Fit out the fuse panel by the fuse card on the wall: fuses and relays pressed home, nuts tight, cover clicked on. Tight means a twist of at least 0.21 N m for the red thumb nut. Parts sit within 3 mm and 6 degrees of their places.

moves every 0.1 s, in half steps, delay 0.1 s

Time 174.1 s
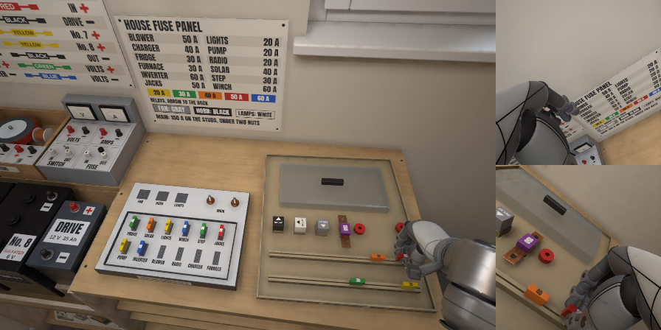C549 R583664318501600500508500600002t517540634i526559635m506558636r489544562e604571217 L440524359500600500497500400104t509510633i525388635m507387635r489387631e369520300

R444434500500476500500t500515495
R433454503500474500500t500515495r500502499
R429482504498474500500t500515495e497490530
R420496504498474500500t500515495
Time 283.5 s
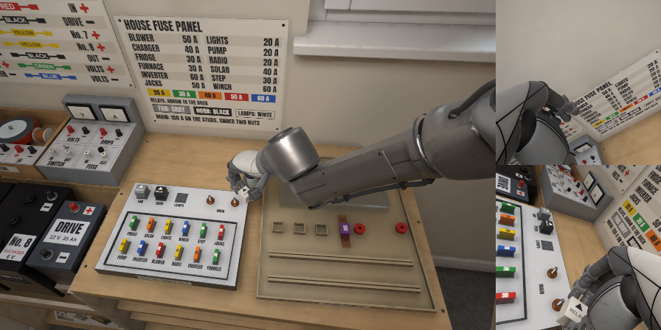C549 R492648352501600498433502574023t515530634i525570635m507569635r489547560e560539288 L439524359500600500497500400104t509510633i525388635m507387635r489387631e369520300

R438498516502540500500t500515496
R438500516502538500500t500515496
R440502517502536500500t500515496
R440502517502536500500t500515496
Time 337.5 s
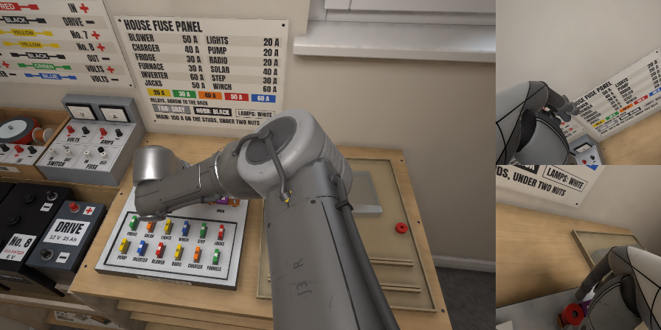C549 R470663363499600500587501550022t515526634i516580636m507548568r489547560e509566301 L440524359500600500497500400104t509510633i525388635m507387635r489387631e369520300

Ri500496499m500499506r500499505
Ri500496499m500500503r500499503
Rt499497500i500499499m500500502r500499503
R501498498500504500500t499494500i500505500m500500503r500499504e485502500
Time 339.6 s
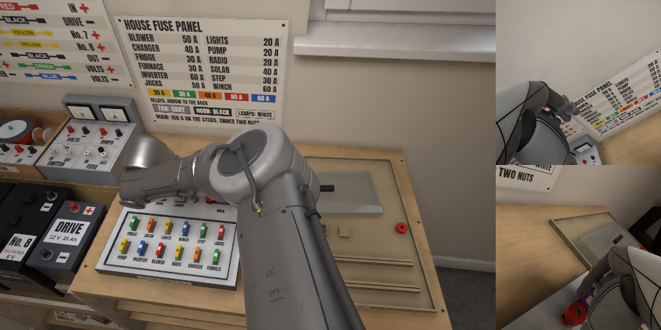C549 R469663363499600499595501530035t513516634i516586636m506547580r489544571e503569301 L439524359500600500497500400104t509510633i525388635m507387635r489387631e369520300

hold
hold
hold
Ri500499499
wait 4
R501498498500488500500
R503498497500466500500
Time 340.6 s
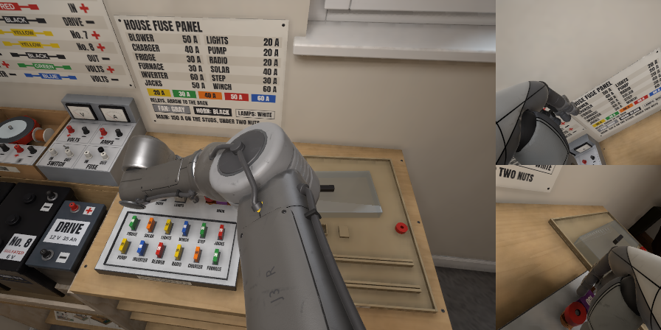C549 R469663363499600499595501531035t513516634i516586635m506547580r489544571e503569301 L439524359500600500497500400104t509510633i525388635m507387635r489387631e369520300

R503496497500450502500
R505496497500444502500
R505498497500442502500i500501500
R503498497502442501500
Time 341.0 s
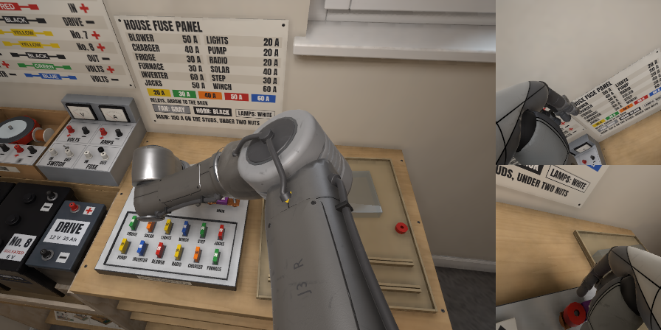C549 R469663363499600499578501562034t513516634i516585635m506547580r489544571e511565302 L439524359500600500497500400104t509510633i525388635m507387635r489387631e369520300

R503496497502444501500
R504496499500444500500
R502498500500444502500
R502498500500444502500
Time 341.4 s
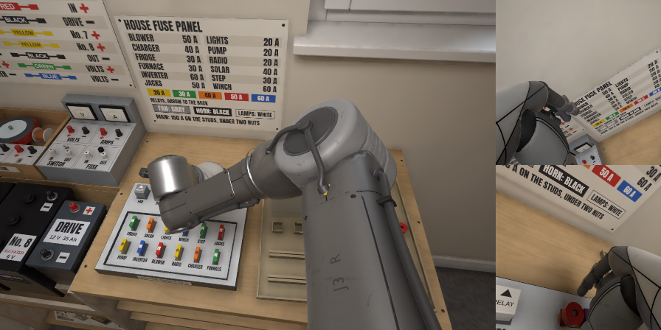C549 R469663362500600499546501589035t513516634i516586635m506547580r489544571e522562301 L439524359500600500497500400104t509510633i525388635m507387635r489387631e369520300

R502498500500442502500
R502496500500442502500
R502496500500444502500
R502496500500444502500
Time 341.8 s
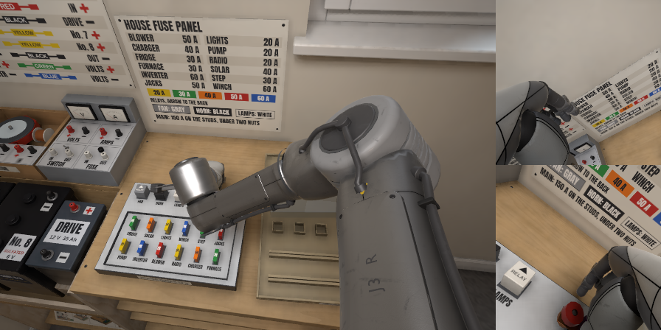C549 R469663362501600499506501600035t513516634i516586635m506547580r489544571e531560300 L439524359500600500497500400104t509510633i525388635m507387635r489387631e369520300

R501498498500442502500
R501498498500442502500
R502498500500444502500
R500498500499444502500
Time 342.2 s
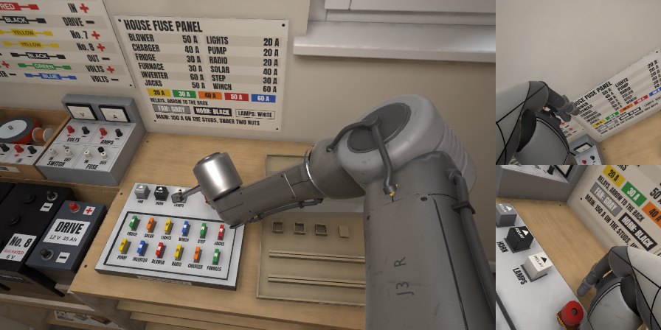C549 R469663362501600499465501594035t513516634i516586635m506547580r489544571e538559298 L439524359500600500497500400104t509510633i525388635m507387635r489387631e369520300

R502496500499446502500
R500496500500450502500
R500496500500454502500
R500496498500456502500
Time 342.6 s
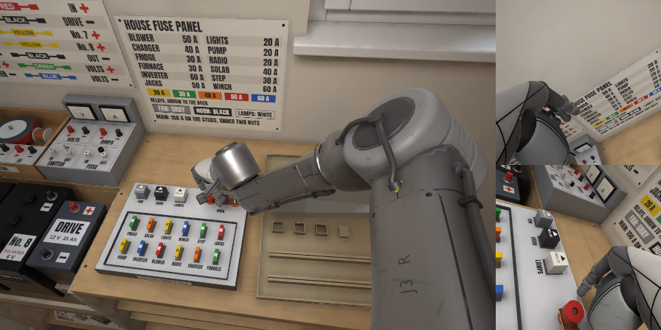C549 R469663361501600500432501573035t513516634i516586635m506547580r489544571e539557298 L439524359500600500497500400104t509510633i525388635m507387635r489387631e369520300

R502496500500468502500
hold
R500498498500500500500
hold
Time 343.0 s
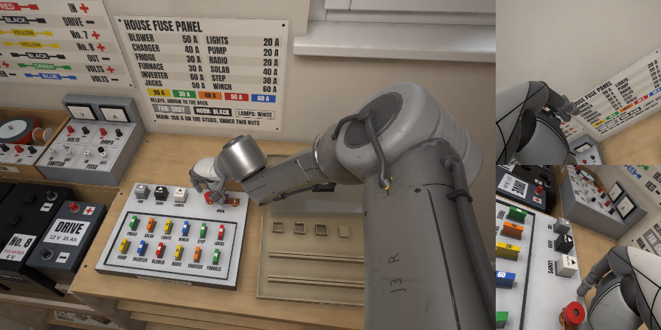C549 R469663361500600500420500560035t513515634i516586635m506547580r489544571e537555299 L439524359500600500497500400104t509510633i525388635m507387635r489387631e369520300

hold
hold
hold
R502498500500504500500t500499500i500501500
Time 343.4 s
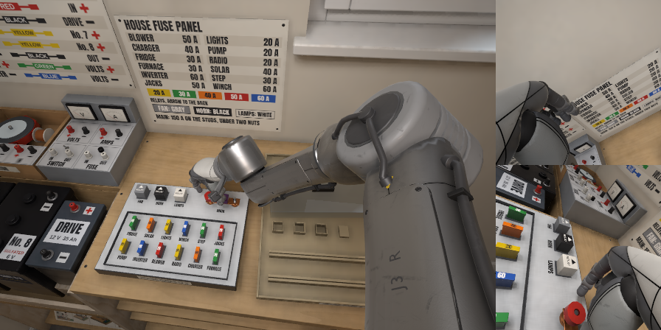C549 R469663361500600499421500561035t513515634i516586635m506547580r489544571e538555299 L439524359500600500497500400104t509510633i525388635m507387635r489387631e369520300

R502498500500508500500t499495500i500505500
R501500498500508500500t498490500i500508500
R501500498500508500500t497485500i500510500
R499498496502508500500i500509500
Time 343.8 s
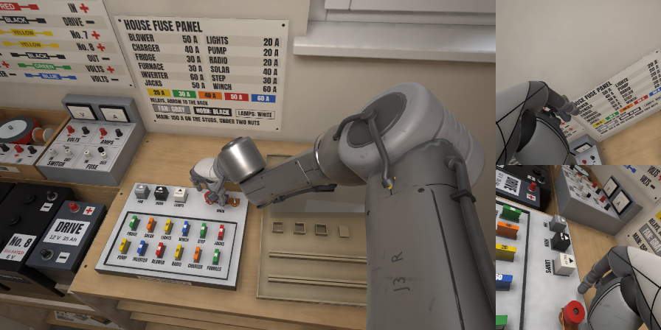C549 R469663361500600499424501565045t512509634i516592635m506547580r489544571e538556299 L439524359500600500497500400104t509510633i525388635m507387635r489387631e369520300

R499496496502508500500t499495500
R499498496500508500500t500501500
R500498498500508500500t500502500
R499498496500508500500
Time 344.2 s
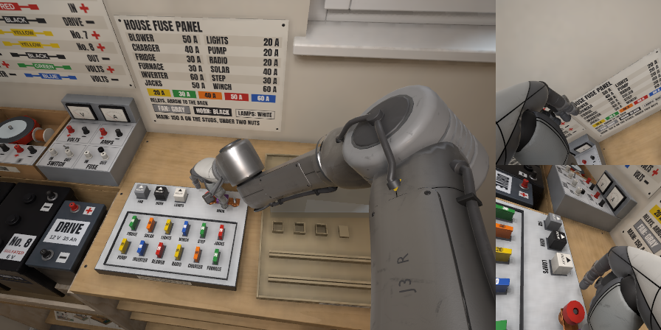C549 R469663361500600500428501569056t511501634i516600635m506547580r489544571e539556298 L439524359500600500497500400104t509510633i525388635m507387635r489387631e369520300

hold
hold
hold
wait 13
R500498498500494500500
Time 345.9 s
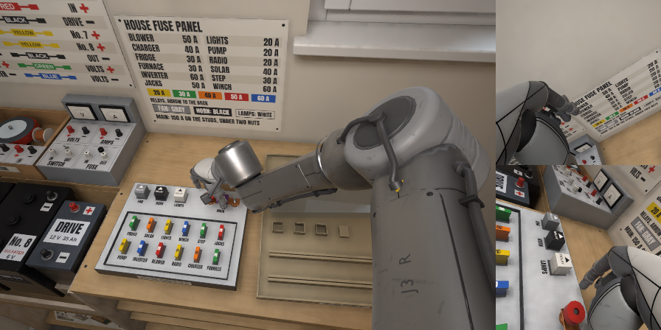C549 R469663361500600500430501571055t511502634i516600635m506547580r489544571e540556298 L439524359500600500497500400104t509510633i525388635m507387635r489387631e369520300

R500498498500484500500
R500498498500476500500
R500498500500478500500
hold
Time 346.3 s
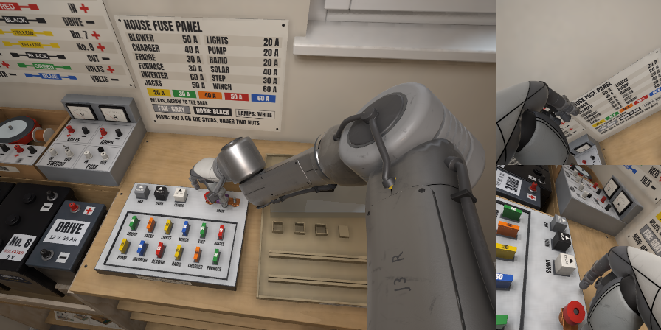C549 R469663361500600500422501562055t511502634i516600635m506547580r489544571e538556299 L439524359500600500497500400104t509510633i525388635m507387635r489387631e369520300

R500496500
hold
hold
hold
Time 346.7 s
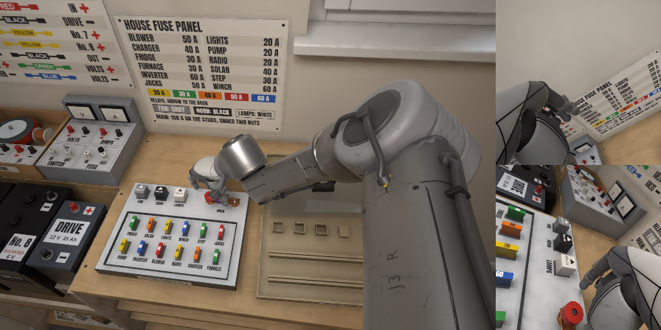C549 R469663361500600499420501560055t511502634i516600635m506547580r489544571e537555299 L439524359500600500497500400104t509510633i525388635m507387635r489387631e369520300

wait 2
Rt500502500i500496500
Rt500504500i500494500
Ri500494500
Rt500504500i500494500
Rt500504500i500494500
Ri500494500
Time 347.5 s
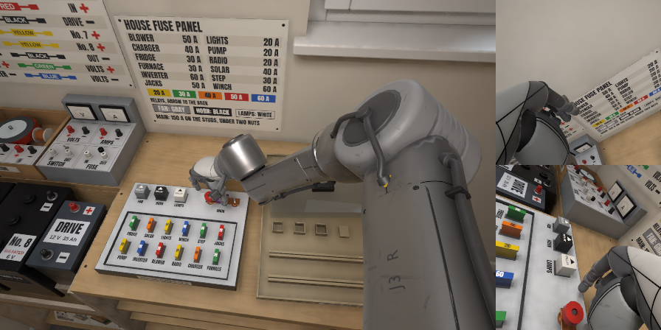C549 R469663361500600499420501560049t511505634i516593635m506547580r489544571e537555299 L439524359500600500497500400104t509510633i525388635m507387635r489387631e369520300

Rt501504500i500495500
Rt501504500i500495500
Rt501504500i500495500
Rt501504500i500495500
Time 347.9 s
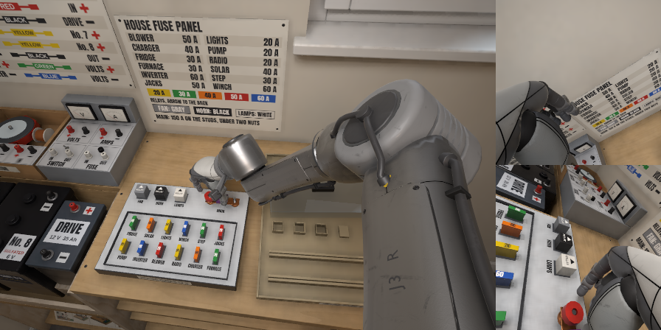C549 R469663361500600499420501560043t511507634i516586635m506547580r489544571e537555299 L439524359500600500497500400104t509510633i525388635m507387635r489387631e369520300

Rt501504500i500495500
Rt501504500i500495500
Rt501504500i500495500
Rt501504500i500495500
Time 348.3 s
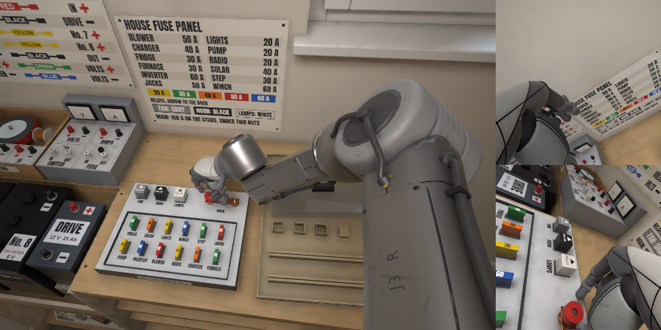C549 R469663361500600499420501560039t512508634i516580635m506547580r489544571e537555299 L439524359500600500497500400104t509510633i525388635m507387635r489387631e369520300

Rt501504500i500495500
Rt501505500i500495500
Ri500495500
R501498498t501506500i500495500
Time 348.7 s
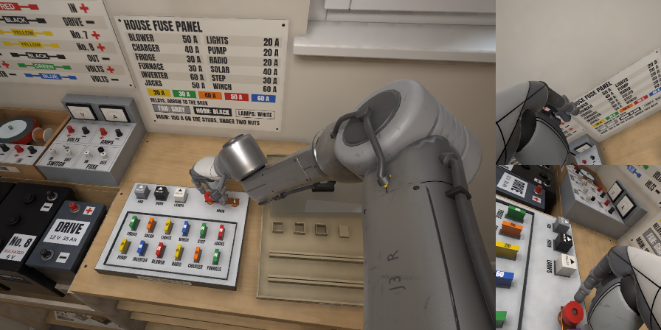C549 R469663361500600499420501560035t512509634i516575635m507547580r489544571e537555299 L439524359500600500497500400104t509510633i525388635m507387635r489387631e369520300

Rt501506500i500495500
Rt501506500i500498500
R500500498t501507501i500500499
hold
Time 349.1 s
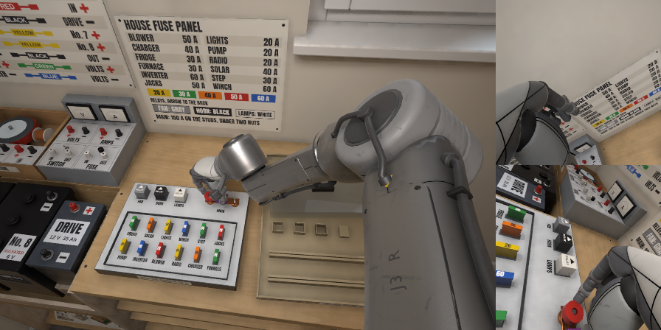C549 R469663361500600499420501560032t512511634i516571636m507547580r489544571e537555299 L439524359500600500497500400104t509510633i525388635m507387635r489387631e369520300

R499498496t501507500
Rt501507500i499501500
Rt501507500
Rt501507500i500501500
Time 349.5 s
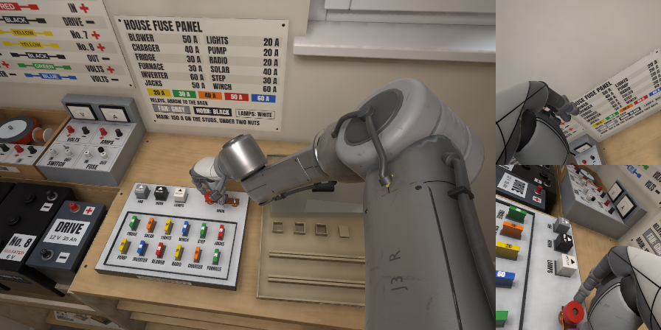C549 R469662361500600499420501560029t513514634i516573635m507547580r489544571e537555299 L439524359500600500497500400104t509510633i525388635m507387635r489387631e369520300

hold
Rt501508499
R500500498i500501500
hold
R500498498t501507500
Ri500501500
hold
Rt501507500
R500498498i499501500
Rt501507499
Rt501508499
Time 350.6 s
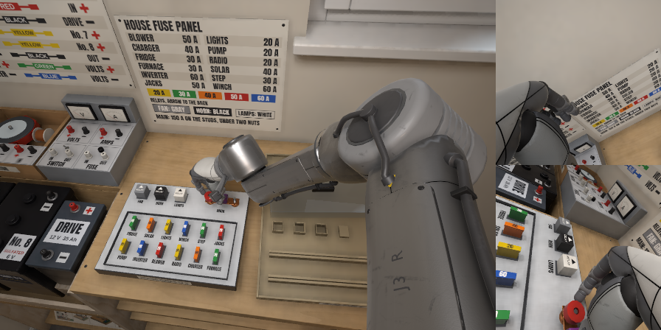C549 R470662360500600499420501560024t514521635i516575635m507547580r489544571e538554299 L439524359500600500497500400104t509510633i525388635m507387635r489387631e369520300

hold
R501498498t501506500
Rt501506500
Rt501506500
Rt501507499
R500500498t501507499
Rt501508499
hold
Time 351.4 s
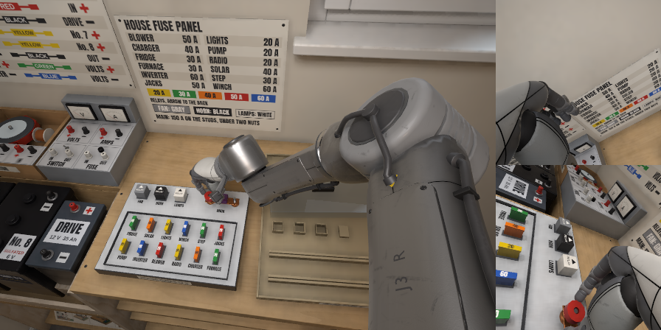C549 R470662360500600499420501560020t514525635i516576635m507547580r489544571e538554299 L439524359500600500497500400104t509510633i525388635m507387635r489387631e369520300

R501498498
hold
R500500498t501506500
hold
Rt501506500
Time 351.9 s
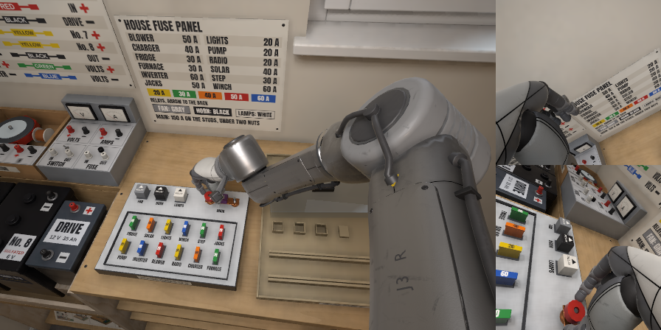C549 R470662360500600499420501560018t515527635i516576635m507547580r489544571e538554299 L439524359500600500497500400104t509510633i525388635m507387635r489387631e369520300

R501498496t501508499
Rt501509499
R500500498500502500500
Rt501507499
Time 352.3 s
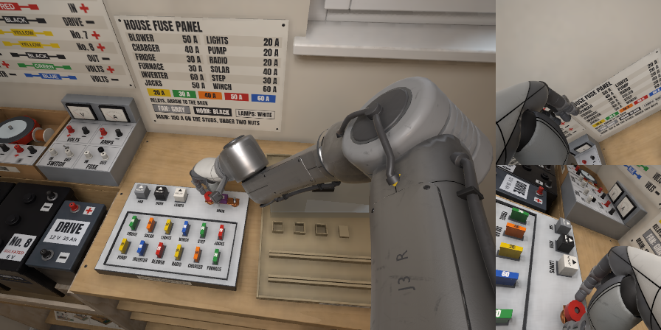C549 R470662360500600499420501560015t515531635i516577635m507547580r489544571e539554299 L439524359500600500497500400104t509510633i525388635m507387635r489387631e369520300

hold
R501498498t501507499
hold
Rt501507499i500499500
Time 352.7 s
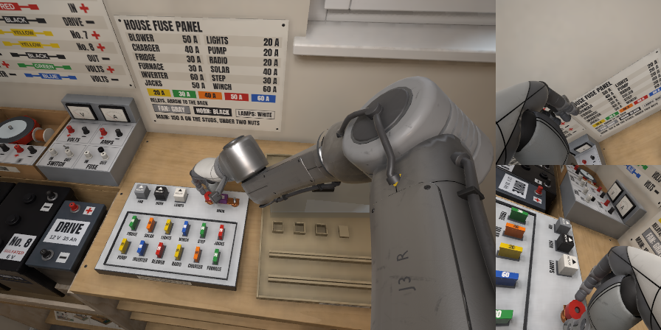C549 R470662359501600499421501561012t516533635i516578635m507547580r489544571e539554299 L439524359500600500497500400104t509510633i525388635m507387635r489387631e369520300

hold
Rt501507499
R500498498t501507499
Rt501507499
Rt501507499
Rt501507499
R501498498t501508499
hold
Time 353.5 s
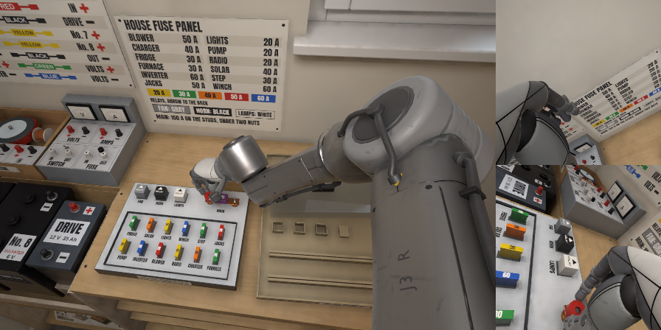C549 R470662359500600499421501561009t516537635i516578636m507547580r489544571e539554298 L439524359500600500497500400104t509510633i525388635m507387635r489387631e369520300

Rt501507499
Rt501506498i501495499
Rt501510496i501490498m500500497r500500497
R500500498t501511496i501489498
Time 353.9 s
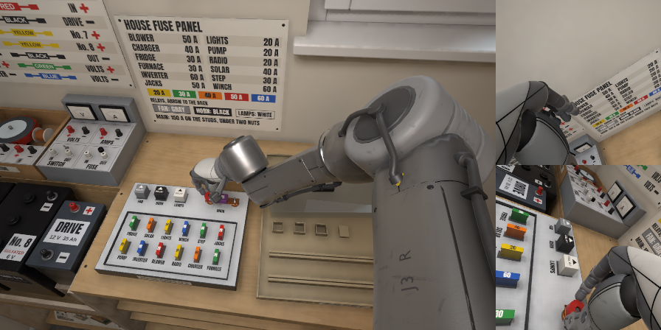C549 R470661359500600499421501561007t517539635i516578636m507547580r489544571e539554298 L439524359500600500497500400104t509510633i525388635m507387635r489387631e369520300

Rt501511496m500500496r500500497
R501498498t501511497m500500497r500500497
Rt501510497m500500497r500500497
Rt501510497m500500497r500500497
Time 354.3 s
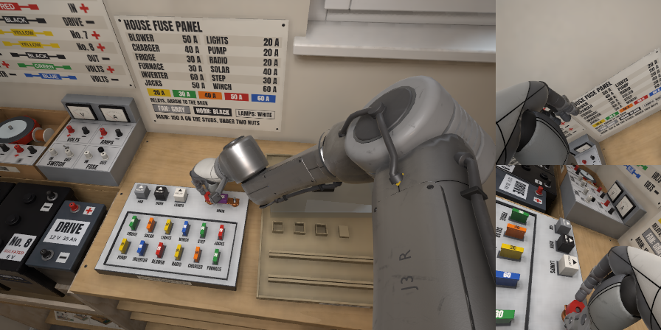C549 R470661359500600499421501561006t517540635i516577635m507547576r489544567e539554298 L439524359500600500497500400104t509510633i525388635m507387635r489387631e369520300

R501498498500500498500t501510497m500500497r500501497
hold
R499498496t501510497i502490498m500500497r500501497
Rt501509497i502491498m500500497
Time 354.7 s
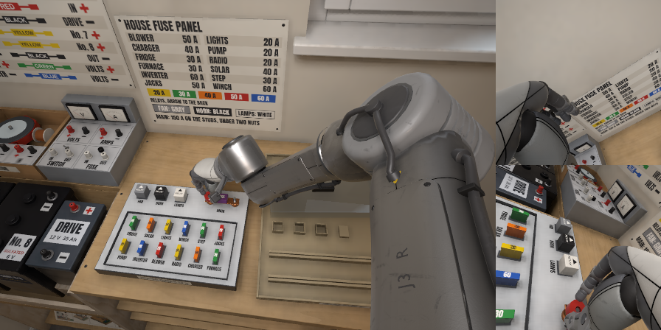C549 R470661359501600499421502561006t517540635i515578635m507547572r489545564e539553299 L439524359500600500497500400104t509510633i525388635m507387635r489387631e369520300

Rt500506498i501494499m500501498r500501498
Rt501505498i501495499m500501500r500501501
Rm500500502r500500502
Rm500500503r500499503
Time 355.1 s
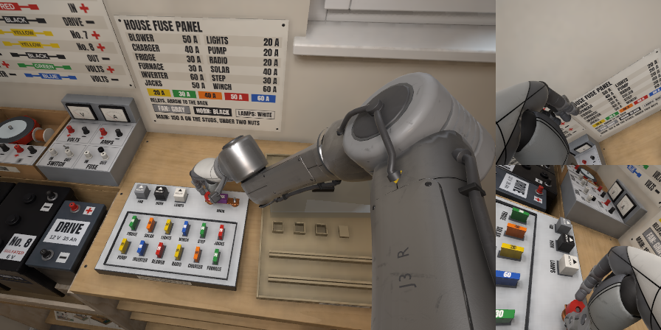C549 R470661359501600499421502561006t517541634i516578635m507548570r489546562e539553299 L439524359500600500497500400104t509510633i525388635m507387635r489387631e369520300

hold
hold
hold
hold
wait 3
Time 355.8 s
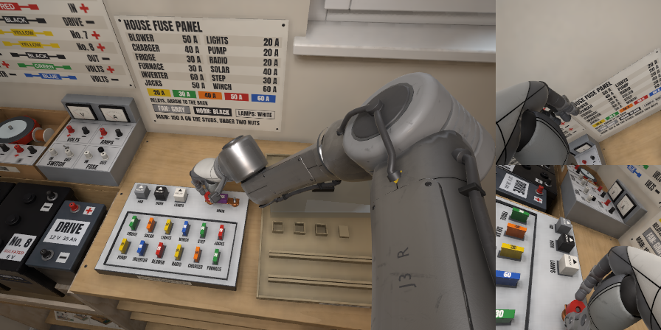C549 R470661359501600499421502561006t517541634i516578635m507548573r489545565e539553299 L439524359500600500497500400104t509510633i525388635m507387635r489387631e369520300

hold
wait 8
R500498498500510500500
R497498497500530500500
R495498497500546500500
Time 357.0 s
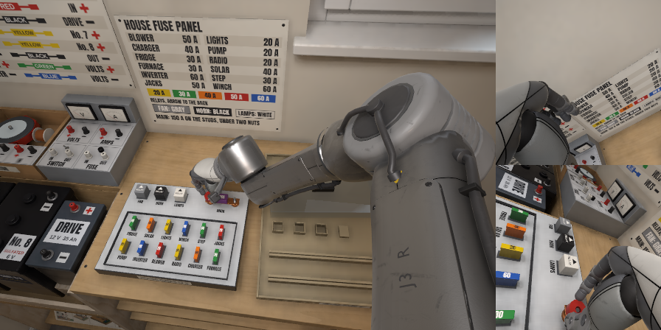C549 R470661359501600499422502563006t517540634i516578635m507548573r489545565e539553298 L439524359500600500497500400104t509510633i525388635m507387635r489387631e369520300

R495498497500550500500
R495498497502550500500t501507498i500494499
R493500498502552500500i500493499
R494500500500556500500t501508498m500500499r500501499
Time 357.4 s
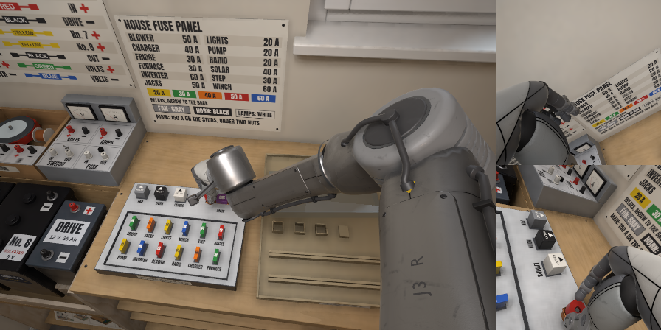C549 R469661359500600498448502586006t517540634i516578635m507548573r489545565e542557297 L439524359500600500497500400104t509510633i525388635m507387635r489387631e369520300

R494500500500560500500t501509498i501492499m500500498r500501498
R494498500500560498500t501510497i501491499m500500497r500501497
R501498498500476500500t501510497m500500497
Rt501509497i501492499m500501497r500501498
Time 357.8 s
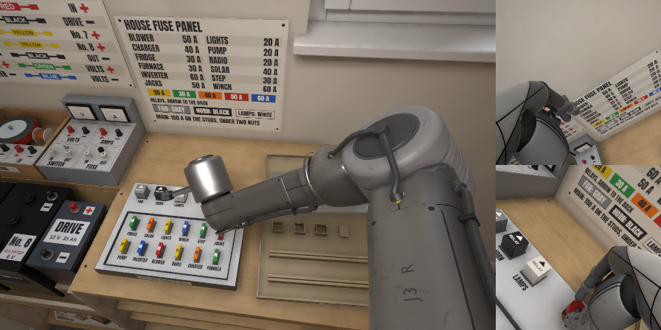C549 R468661360499600498488502599006t517540635i516577635m507548571r489546563e539562298 L439524359500600500497500400104t509510633i525388635m507387635r489387631e369520300

Rt500506498i501495499m500500499
Rt500505499i500495499m500500501r500500501
hold
R500498498t499499500i500498499m500500502r500499502
